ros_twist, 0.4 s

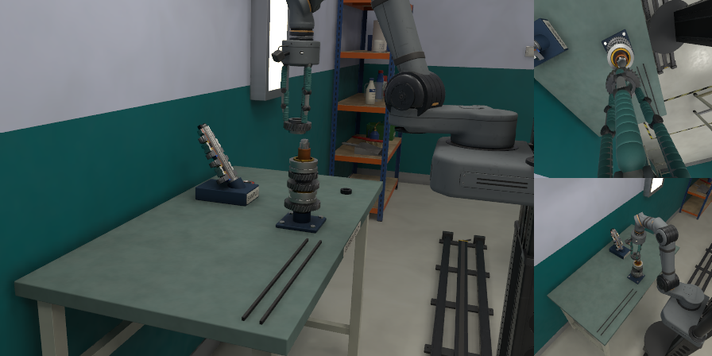R 524 -100 317, 1 0 -100, -95 -32 -1, 49. Base. Camera 116 1285 516, 32 -91 -25, -94 -34 2

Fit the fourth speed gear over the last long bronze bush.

twist: {linear: {x: -0.029, y: -0.062, z: -0.038}, angular: {x: 0.00, y: 0.00, z: 0.00}}
gripper: {position: 0.041}
cmd_vel: {linear: {x: 0.000, y: 0.000}, angular: {z: 0.000}}
